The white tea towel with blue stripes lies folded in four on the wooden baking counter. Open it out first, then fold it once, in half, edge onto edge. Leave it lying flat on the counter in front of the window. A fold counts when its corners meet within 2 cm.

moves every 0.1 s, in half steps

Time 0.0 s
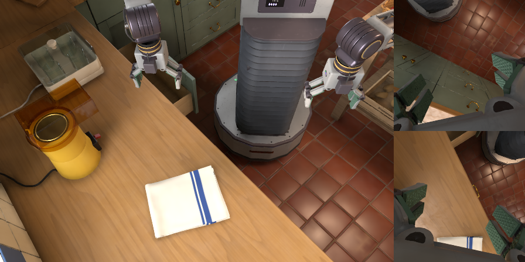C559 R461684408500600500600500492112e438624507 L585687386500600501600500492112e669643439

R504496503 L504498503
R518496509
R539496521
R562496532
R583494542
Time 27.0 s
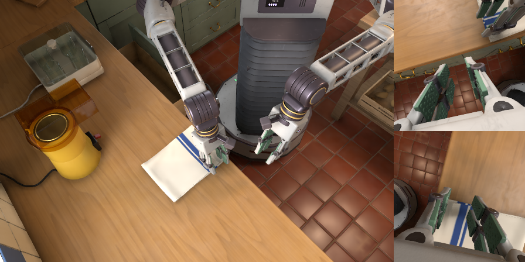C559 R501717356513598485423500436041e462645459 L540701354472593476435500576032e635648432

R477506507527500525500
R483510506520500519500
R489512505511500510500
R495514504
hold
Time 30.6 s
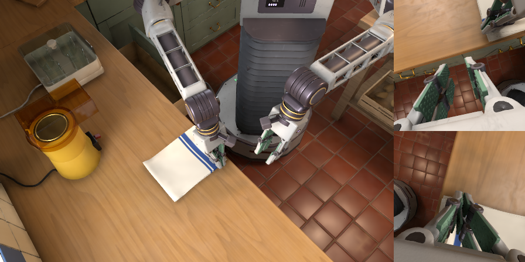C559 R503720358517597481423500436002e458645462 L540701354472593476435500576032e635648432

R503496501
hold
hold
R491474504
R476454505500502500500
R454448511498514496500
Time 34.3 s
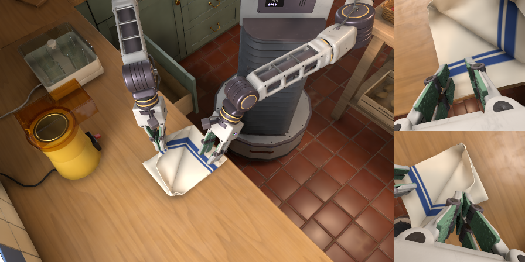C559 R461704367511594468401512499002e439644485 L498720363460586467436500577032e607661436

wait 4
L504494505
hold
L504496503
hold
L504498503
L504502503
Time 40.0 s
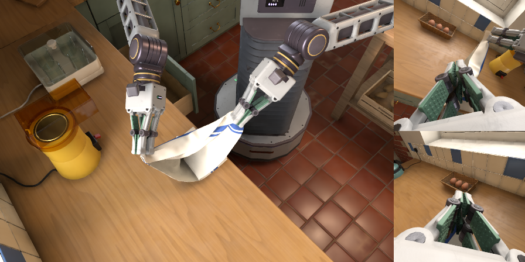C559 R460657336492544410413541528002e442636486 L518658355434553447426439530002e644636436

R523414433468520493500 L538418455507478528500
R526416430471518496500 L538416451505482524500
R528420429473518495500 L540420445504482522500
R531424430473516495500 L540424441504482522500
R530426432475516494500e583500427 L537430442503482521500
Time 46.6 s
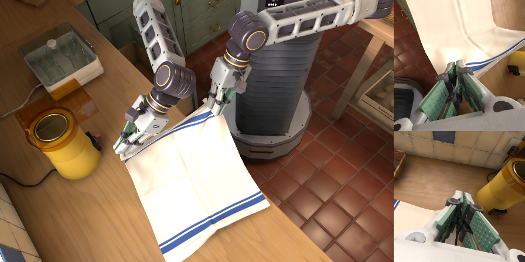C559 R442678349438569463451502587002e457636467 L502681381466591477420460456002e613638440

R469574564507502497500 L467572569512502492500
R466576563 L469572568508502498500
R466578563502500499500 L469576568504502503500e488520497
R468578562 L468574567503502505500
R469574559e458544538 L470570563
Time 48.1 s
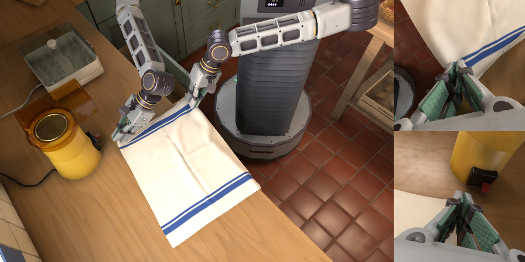C559 R426715380438571465451500587002e432653494 L484718415459590483422456455002e606647439

hold
hold
hold
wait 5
R499496503500500500514 L502496504500500500514
R498496505500500500530 L503496505500500500530
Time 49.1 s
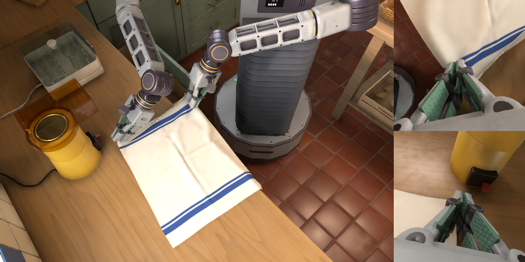C559 R425715380439571466451500587006e432653494 L484718415459590484422456455006e606647439

R499494507 L501494506
R499492512 L499488507
R489488528 L497464517
R482478542 L501444521497502499500
R501450530 L532444511488518494500
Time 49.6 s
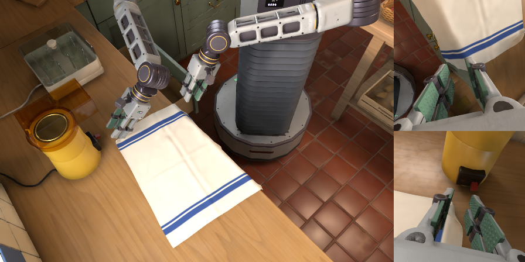C559 R422712386439571465451500587032e429655500 L484710418460590483420456458032e606644440

R529428504500498500515 L568456494477536489500
R557440466503482501500 L594468475469546486500
R573470436504464500530 L604476468466550485500
R578492422504456498500 L606480467466550485500
R575502422501454497520 L605480469468550484500
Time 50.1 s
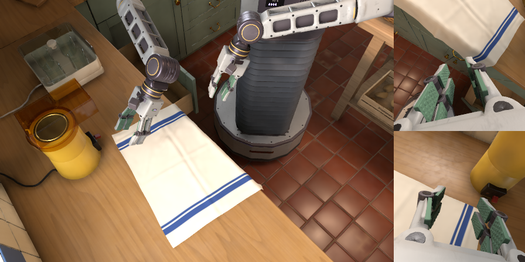C559 R439703372450572452430499571064e432651495 L509703411461588474408462509032e628636437

R576506423501452497500 L604480472467550482500
R579506424501452497523e526492452 L604480472465552483500
R580506422501450497500e530492448 L606480471465552483500
R576508423501452497515 L607480469468550484500
R566516430501462497500 L603482470468548484500e596502520
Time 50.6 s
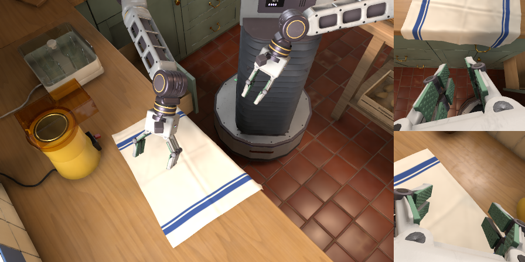C559 R459706351476574437406500535101e439650483 L537698403458584466421485560032e657633439

R553520439499474498500 L592484474471544485500
R540528450 L567486483479532488500
R532534456500496500500 L541492489488518493500
R526534461 L520496495494508496500
R520528468
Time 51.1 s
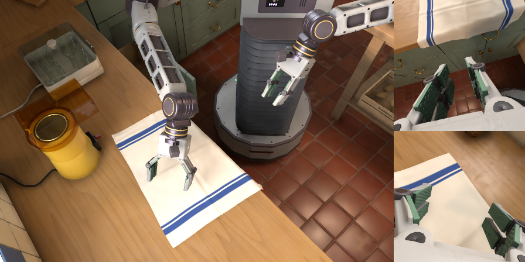C559 R468715337482575436404500527101e448653470 L550696399456582463435500576032e672634444

R512514483497500499500
L502496504
hold
R502496504
hold
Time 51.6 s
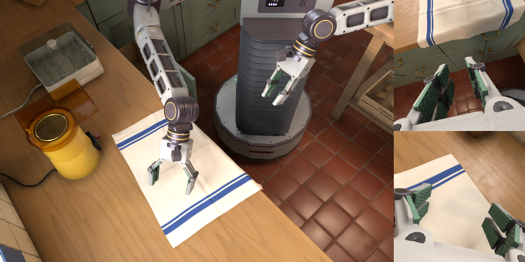C559 R469716336482574436404500527101e449654468 L550695399457582463435500576032e672634444

hold
L502498499
L500498500
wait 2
L503496501
hold
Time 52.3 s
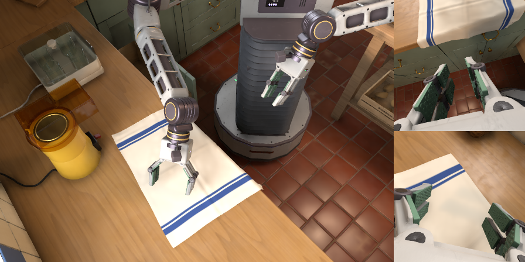C559 R469716336482574436404500527101e449654468 L549696399457582463435500576032e672634444

R504500503
R504510503
R502518504
R501520502
R501518502
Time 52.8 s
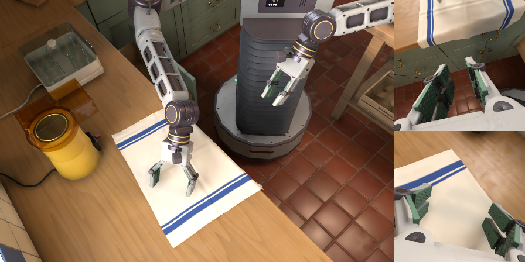C559 R469720336482574436404500527101e450655467 L549696399457582463435500576032e672634444

R504516503
R504510503
hold
hold
hold
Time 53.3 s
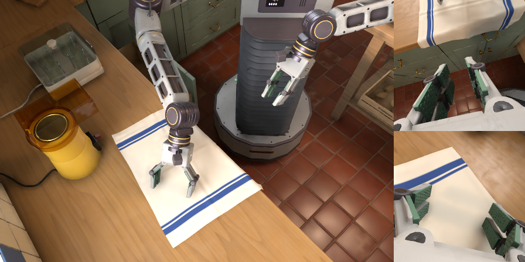C559 R469722336482574435404501527101e450656467 L549696399457582463435500576032e672634444

R499506485501498502500
R499504465498496501500e530510470
R500504453498496501500e540512463
R502502448498496501500e546518458
R507502446496494502500
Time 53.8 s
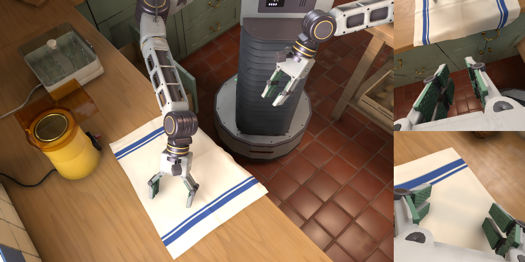C559 R469721326484574434403500525101e457658461 L549696399457582463435500576032e672634444

R514500447495492503500
R522500449494492501500
R527502449494492501500
R531502449494492501500
R534502450495492503500
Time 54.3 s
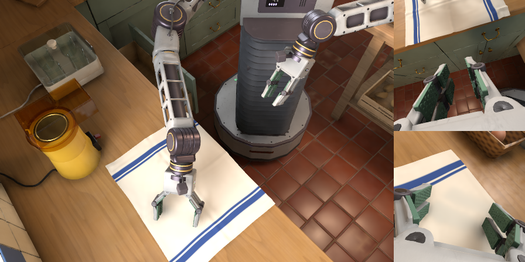C559 R474721312488571430401501517101e470664451 L549696399457582463435500576032e672634444

R530502457495492503500
R526502466494494501500
R514502482
hold
hold
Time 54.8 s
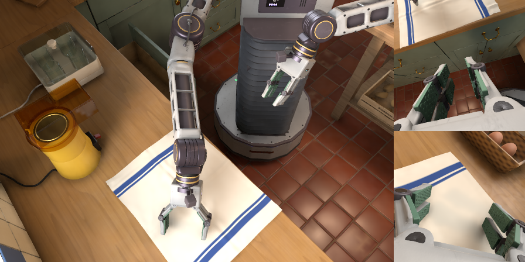C559 R478721303490568428401500513101e482669446 L550696399457582463435500576032e672634444

hold
R503476505
R497450508500502500490
R476436525502512499489
R451442546504522498479
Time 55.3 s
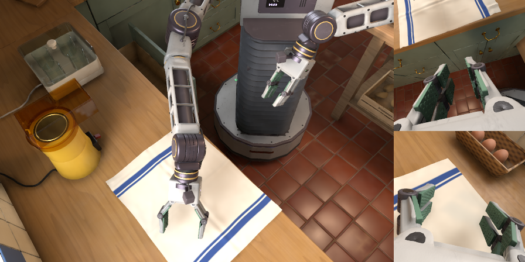C559 R477714305488569428401500517090e478664447 L549696399456582463435500576032e672634444

R433456559504530498500
R425474565505536497481
R424482563507536497500
R424482563507536497481
R423484566505538497500e475474521
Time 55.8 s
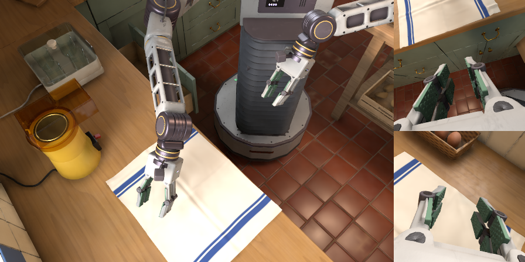C559 R457707321469573439411501546054e463654456 L549696399457582463435500576032e672634444

R423484566505538497481e478480519 L499498503
R424482563507538497500e485492514 L479502501498500501500
R425488561507538497491e489498510 L454508498497500504500
R434498552506528499500e489500510 L429512496497500504500
R442506541504516500500e486502513 L412514493495498504500
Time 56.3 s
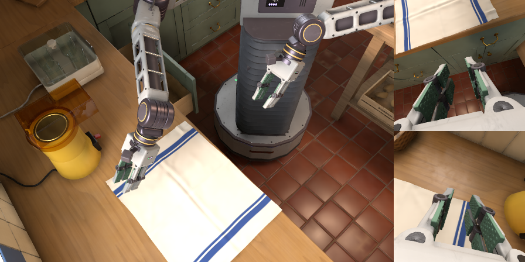C559 R437705337454576455431501572032e456650463 L540698398455581462435500576032e663634440

R448514534 L403516496495498507500
R452520530 L403516496493498508500
R461520525 L404516495493500508500e408516484
R470516521 L404516495495500507500e406518490
R484506512 L404516495495498507500e406522494
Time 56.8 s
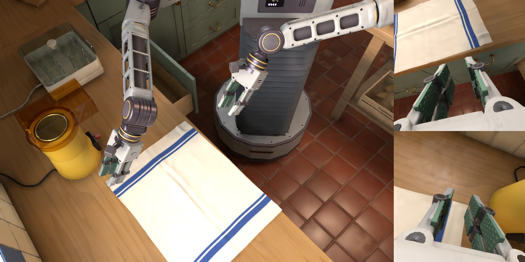C559 R424710343452577457433500574032e449652469 L513703396452577457434500575032e639637436

L403516496495498507500e406528499
L403516496493500508500e406532503
L406514494493498508500e409534508
L412514496495498507500e412540511
L419512497495500507500e418538515
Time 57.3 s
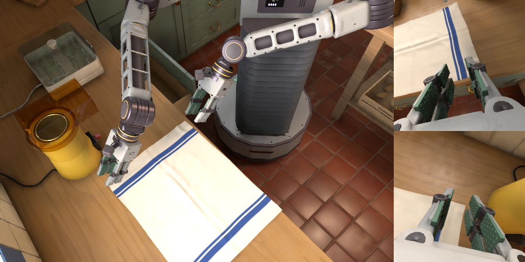C559 R423711344452577457433500574032e449652469 L486709394449572453433500574032e614645437

L444508498496500506500
L471502499
L488498499497500504500
hold
hold
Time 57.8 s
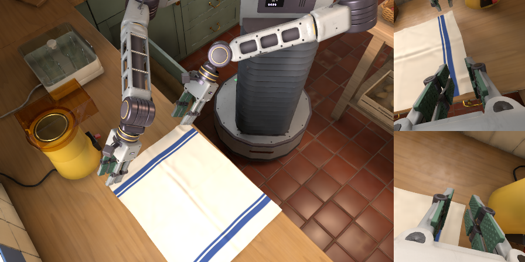C559 R423711344452577457433500574032e449652469 L477710393447570452433500574032e606648439

R502496504
hold
hold
L504496503
L504494503
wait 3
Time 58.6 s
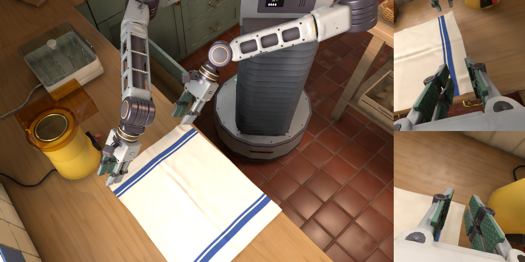C559 R423711344452577457433500574032e449652469 L477710393446569452433500574032e606648439

R501510502 L502508504
R501522502 L500520504498498501500
R498528501500498500500 L499528503
R498526501 L498526501499498503500
R499526503 L498524501497500504500
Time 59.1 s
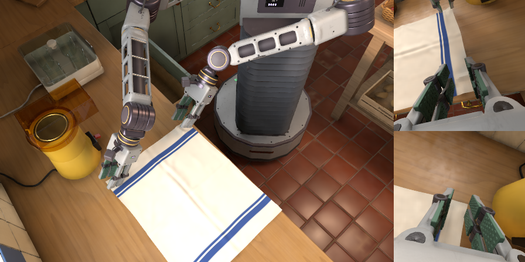C559 R422717343453577457432500574032e449654468 L477716393447569451432500573032e604651439

R501520502 L499524503
R501510502 L500522504498500501500
L502518504498498501500
L501510502
hold
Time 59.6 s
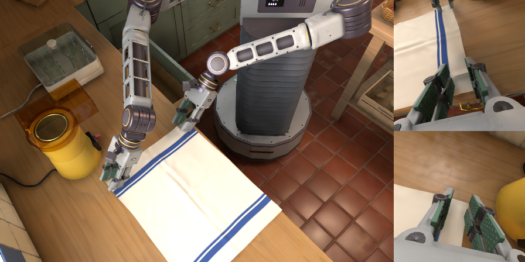C559 R422719343453577456432500574032e449656467 L476721393446567449432500573032e603654439

L501506502
hold
hold
R501502502 L500502500
R501498502500498500490 L500500500500500500490
R500498500 L500500500
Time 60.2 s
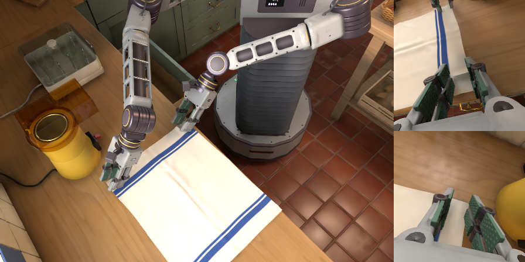C559 R422719343453577456432500573031e449656468 L476721393446567449432500573030e603654439

R498498501500500500490 L500500500500500500490
R501498502501500502490 L501500502501500502490
R501498502501500502490 L501500502501500502490
R501498502500500500493 L501500502500500500493
R499498503500500500494 L501502502502500499495
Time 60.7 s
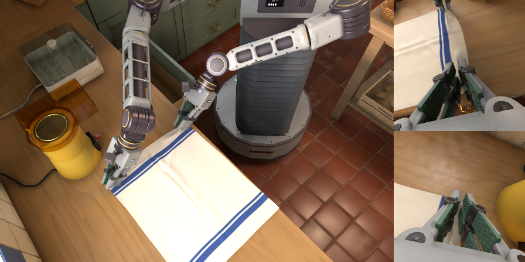C559 R422719342453577456432500573006e450656467 L475721392446567449432500573004e603654439

R499500503 L501500502
hold
R501498502
hold
R501496502 L503496501
R504476503 L504474500
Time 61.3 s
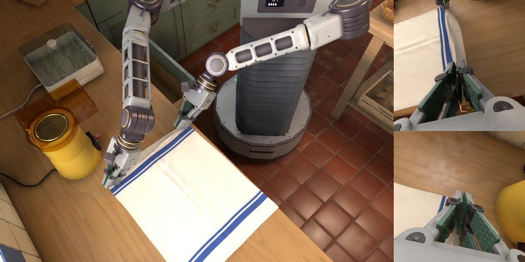C559 R422719342453577456432500573003e450656467 L475721392446567450432500573003e602654439

R504452503 L506446499500502500500
R507426505 L509418500502502499500e508468503
R510412506 L512406503501502497500e509462505
R512402506 L512398501503502496500e510464506
R509402505500502500500 L513400498503504496500
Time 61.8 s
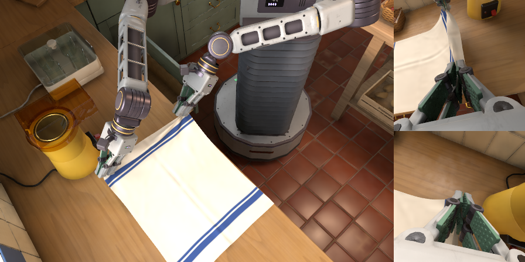C559 R423699343453577456432500573003e449649469 L477698391446569451433500574003e606644440

R508402503 L510404497505504496500
R508400503 L510402497
R507400505 L511402499501502497500
R507400505e527468487 L512402501
R506398504500502500500 L510400502499500503500
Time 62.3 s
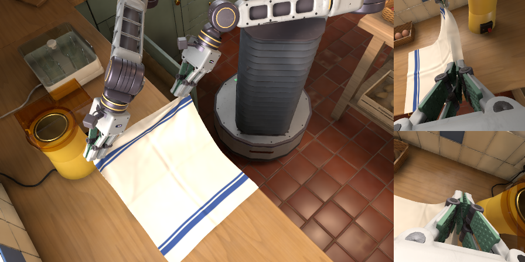C559 R424673343453577456432500573003e453640469 L479672391447571454435500576003e608636442

R506400504500504500500 L508402503496500506500
R506402504500506500500 L505402502495500507500
R504410505 L505408502495500507500
R502430504499504503500 L504428505495500504500
R502450504 L504450505497500504500
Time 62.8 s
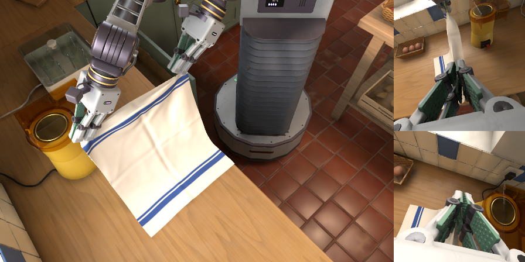C559 R425650343452577458435500576003e462633465 L480649391443566451435500576003e609629445

R504474503 L502476504
R502490504 L503490501498500501500
hold
hold
hold
hold
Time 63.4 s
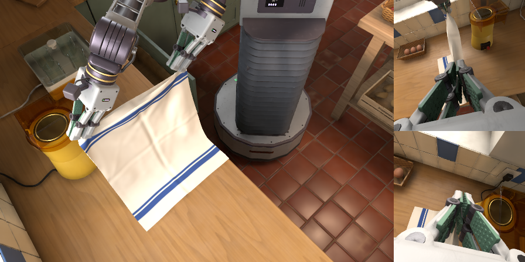C559 R425649343451577458435500576003e463632464 L480648391443566451435500576003e609628446

R505496506
R505496506 L504498505
hold
L504496503
hold
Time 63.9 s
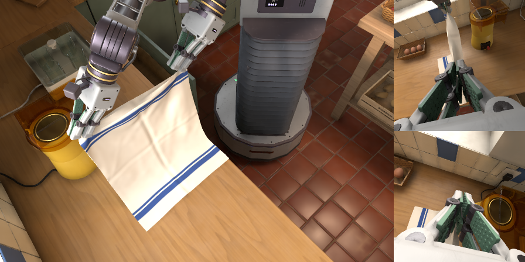C559 R425649344451576458435500576003e463632465 L480648391443566451435500576003e609628446

hold
hold
hold
hold
hold
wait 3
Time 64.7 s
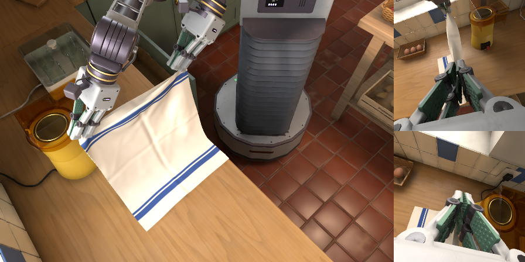C559 R425649344451576458435500576003e463632465 L480648391443566451435500576003e609628446

R504520503 L502522504
R503546501498498501500 L502552504502498499500
R502572499499496503500 L498578501502496499500
R504584498497494504500 L499590498501494497500
R512588492496494502500 L505592496503494496500
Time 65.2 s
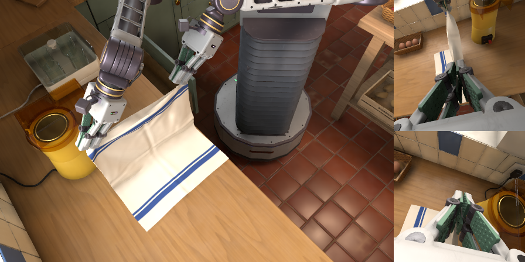C559 R425663343451575456433500574003e456637468 L479664391445567450433500574003e609632443

R519586484498494501500e497530488 L514590489
R534576468 L529580473502498499500e512530483
R547566455 L542570458
R552562451498500501500 L546562453
R548560452 L545562456
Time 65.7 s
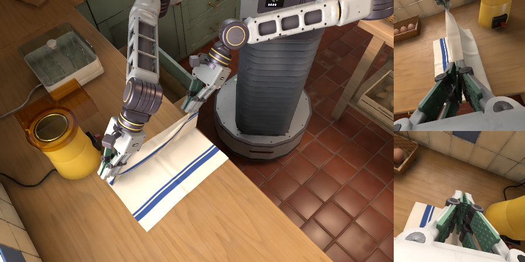C559 R434685333451574454431500573003e461644460 L487686382447568450431500573003e615639439

R544564459497498504500 L541564460
R542564462 L539566461
R538562468496500502500 L537560467
R535556472496500502500 L534558470
R528544480495500504500 L527546478
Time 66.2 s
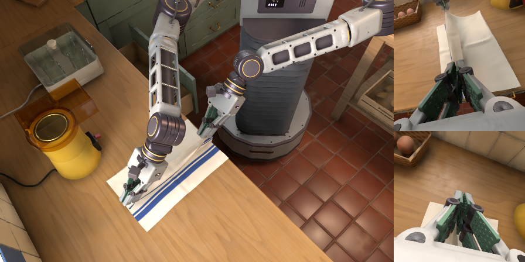C559 R444703321450573453431500573003e474655450 L497704371447568450431500573003e622648434

R523536487495500504500 L519538484
R516532492495500504500 L514532489
R513532496494498505500 L514532491
R513530496494498505500 L514532491
R513526498495500504500 L510528493
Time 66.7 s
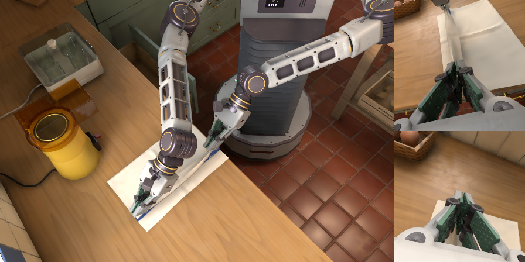C559 R448713318447568449431500572003e478661448 L500714367447568450431500573003e624653433

R510514502497500504500 L508516498
R504502505
hold
hold
hold
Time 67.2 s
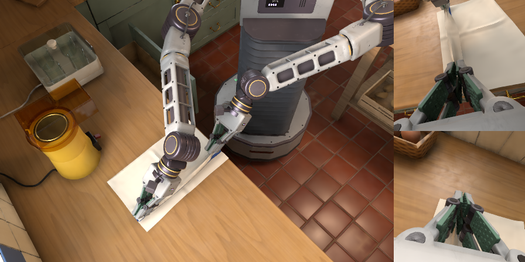C559 R449715317446567449431500572003e479662447 L501717367447568450431500573003e624655432

hold
L501498502
hold
L501496502
hold
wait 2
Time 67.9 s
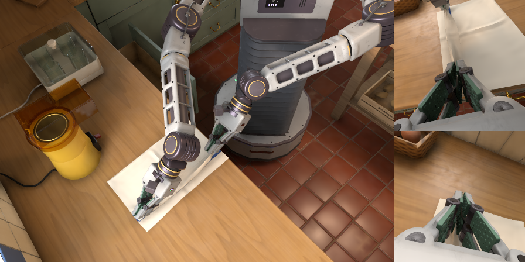C559 R449716317446567449431500572003e479662447 L501717367447568450431500573003e623655432

R492476515502500499500 L490478516e487486506
R480456527505500496500 L477458531e479478508
R471442536504500494500 L467444542
R467438538505500496500 L464440546
R464434541505500496500 L463434547498498501500
